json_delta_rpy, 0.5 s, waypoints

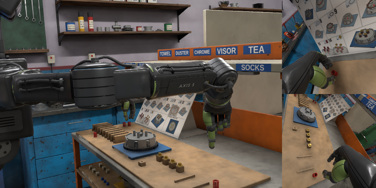R 521 -456 148, 0 1 -100, 64 77 1, 16, tips 15 25 124, 15 69 126, 7 43 74, -10 40 66, -22 39 59. L 660 333 62, 0 0 -100, -87 -50 0, 28, tips 15 -25 125, 24 -68 125, 6 -68 126, -10 -40 66, -22 -40 59. Base. Camera -30 -1052 398, 48 87 -14, 87 -49 -5

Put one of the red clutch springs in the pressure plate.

{"right": {"position": {"x": 0.6, "y": -18.0, "z": -9.1}, "rotation": {"roll": -0.4, "pitch": -0.1, "yaw": 2.5}, "thumb": {"thumb_x": 0.1, "thumb_y": 0.1, "thumb_z": 0.0}, "index": {"index_x": -0.3, "index_y": -0.1, "index_z": 0.0}, "middle": {"middle_x": -0.1, "middle_y": 0.1, "middle_z": 0.2}, "ring": {"ring_x": 0.0, "ring_y": -0.1, "ring_z": 0.0}, "little": {"little_x": 0.2, "little_y": 0.0, "little_z": 0.1}}, "left": {"position": {"x": 0.0, "y": 0.3, "z": -0.3}, "rotation": {"roll": -0.1, "pitch": 0.0, "yaw": 0.0}, "thumb": {"thumb_x": 0.1, "thumb_y": 0.0, "thumb_z": 0.0}, "index": {"index_x": 0.0, "index_y": 0.7, "index_z": 0.3}, "middle": {"middle_x": 0.0, "middle_y": 0.5, "middle_z": -0.4}, "ring": {"ring_x": 0.0, "ring_y": 0.1, "ring_z": -0.1}, "little": {"little_x": 0.0, "little_y": 0.1, "little_z": -0.6}}}
